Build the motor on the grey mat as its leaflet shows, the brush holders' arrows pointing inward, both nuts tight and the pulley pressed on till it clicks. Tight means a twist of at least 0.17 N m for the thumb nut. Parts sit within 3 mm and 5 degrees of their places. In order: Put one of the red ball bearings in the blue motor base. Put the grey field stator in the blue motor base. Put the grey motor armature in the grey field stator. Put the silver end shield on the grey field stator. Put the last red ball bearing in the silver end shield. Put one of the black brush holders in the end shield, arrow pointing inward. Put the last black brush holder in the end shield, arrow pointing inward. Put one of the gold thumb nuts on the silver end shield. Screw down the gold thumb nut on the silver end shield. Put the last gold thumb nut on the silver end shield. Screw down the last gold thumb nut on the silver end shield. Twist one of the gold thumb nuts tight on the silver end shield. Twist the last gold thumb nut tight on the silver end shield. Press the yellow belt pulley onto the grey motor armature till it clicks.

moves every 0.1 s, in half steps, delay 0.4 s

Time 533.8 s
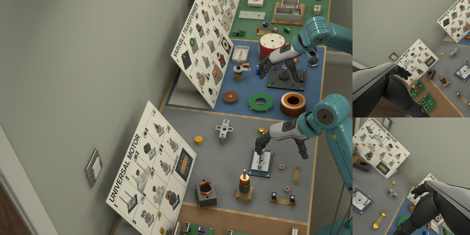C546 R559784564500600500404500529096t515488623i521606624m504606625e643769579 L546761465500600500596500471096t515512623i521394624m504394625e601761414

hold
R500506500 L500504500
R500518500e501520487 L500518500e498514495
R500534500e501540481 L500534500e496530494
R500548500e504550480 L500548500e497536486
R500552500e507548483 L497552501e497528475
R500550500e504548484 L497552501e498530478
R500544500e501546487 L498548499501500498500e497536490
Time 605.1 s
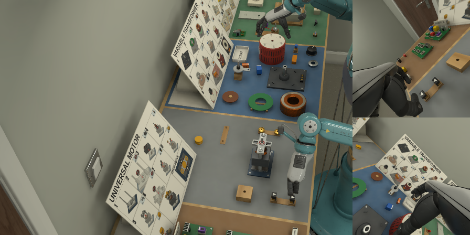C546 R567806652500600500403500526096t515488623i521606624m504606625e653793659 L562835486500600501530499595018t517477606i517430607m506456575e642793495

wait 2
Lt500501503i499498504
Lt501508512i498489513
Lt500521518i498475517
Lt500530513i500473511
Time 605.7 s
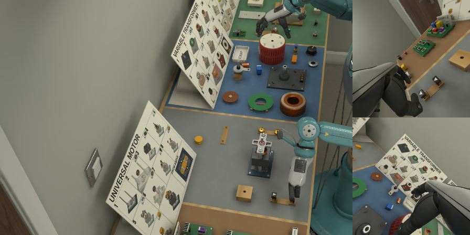C546 R567806652500600500403500526096t515488623i521606624m504606625e653793659 L563838485500600501528499596018t517477606i517430607m506456575e642793496

Lt499525505i501479502
Lt498514500i501490499
Lt498506499
Lt498503499
Lt499496501i500502501
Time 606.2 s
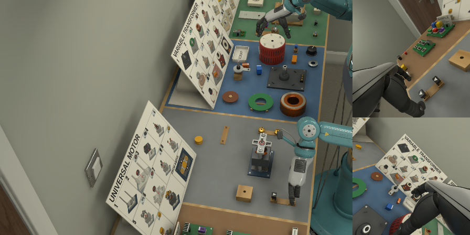C546 R567806652500600500403500526096t515488623i521606624m504606625e653793659 L563838485500600501528499596051t518497624i515404625m506456575e642793496

L500504500500498500500t500490501i500507502
L497512501498496499500t500485501i500511501
L497516501498494499500t500488500i500512501
L497516501500494500500t500490500i500511500
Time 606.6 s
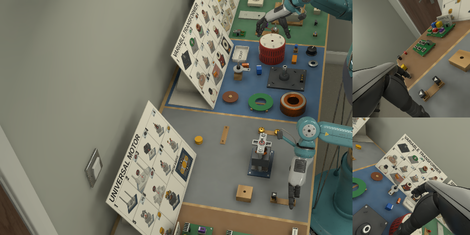C546 R567806652500600500403500526096t515488623i521606624m504606625e653793659 L563838485500600501528499596071t515511623i515394624m506456575e642793496

L497514501500496500500t500488500i500512500
L500514500499496502500t500486500i500511500
L500514500t500488500i500511500
L500516500t500491500i500512500
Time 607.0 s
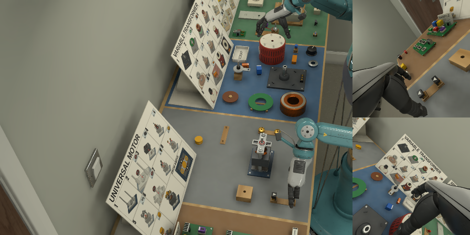C546 R567806652500600500403500526096t515488623i521606624m504606625e653793659 L562840485501600500525500597051t515497625i516406626m506456575e641794497

L497516501t500501500i500502500
L499518502t500496499i500506499m500500498
L500512500t500498500i500504500m500500499
Lt500496500m500500501
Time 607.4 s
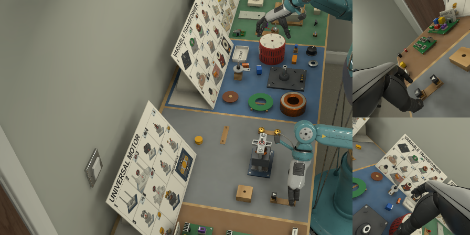C546 R567806652500600500403500526096t515488623i521606624m504606625e653793659 L562843485500600500523500597029t515483625i516420626m506456575e641794498

Lt500498500i500502500m500500501
Lt500499500
Lt500499500
hold
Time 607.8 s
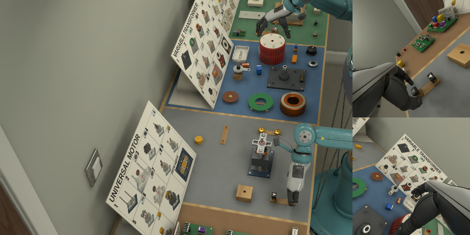C546 R567806652500600500403500526096t515488623i521606624m504606625e653793659 L562846486500600500523500597021t515478624i516428625m506457573e641794499

hold
Lt499496500i499504500
Lt499495500
Lt500495500i500505500
Lt500495500i500505500
Lt500496500i500505500
Lt500496500i500505500
